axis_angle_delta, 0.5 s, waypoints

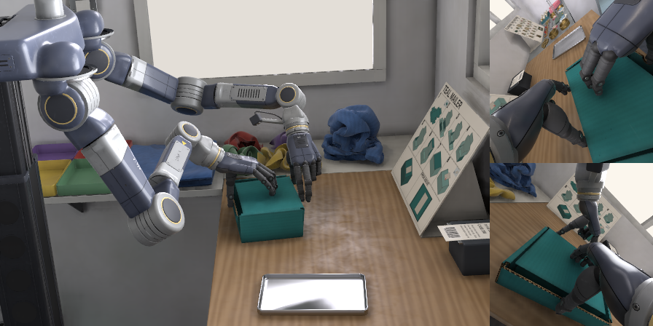R 464 47 73, 27 1 -96, 96 4 27, 95, tips 11 -17 121, 21 94 125, 4 93 125, -13 89 121, -28 93 108. L 581 61 73, 0 0 -100, -9 100 0, 96, tips 14 12 123, 23 -106 124, 7 -106 125, -10 -40 66, -21 -39 59. Base. Camera 340 -1722 810, 6 94 -34, 99 -8 -6

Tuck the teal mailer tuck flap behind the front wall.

right position: 1.3 0.0 -0.1; rotation: 0.10 -0.83 -0.54 0.2; gripper: 8.1; thumb: 0.0 0.4 0.1; index: 0.0 -0.1 0.0; middle: 0.0 0.0 0.0; ring: 0.0 0.0 0.0; little: 0.0 0.1 0.0
left position: -0.1 0.0 0.0; rotation: -0.05 0.43 -0.90 0.3; thumb: 0.2 0.1 0.0; index: 0.2 0.2 0.1; middle: 0.0 0.0 0.0; ring: 0.0 0.0 0.0; little: 0.0 0.0 0.0
base: 0.0 0.0 0.0
